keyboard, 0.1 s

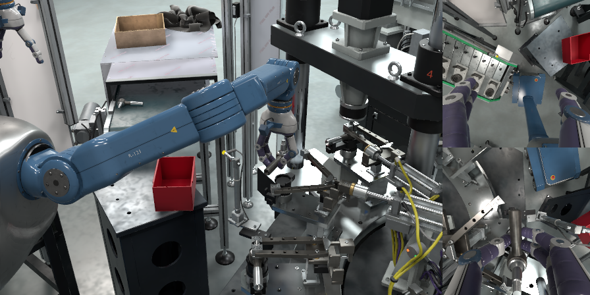R 114 698 1061, -5 100 -8, -85 0 53, 12, tips 0 -16 144, 12 15 146, -12 12 146. L -620 512 1384, 0 100 0, 96 0 -29, 126, tips 0 75 145, 12 -74 147, -12 -74 147. Camera 999, -2 52 85, 100 4 0

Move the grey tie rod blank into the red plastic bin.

R> a2 r9 w5 x12
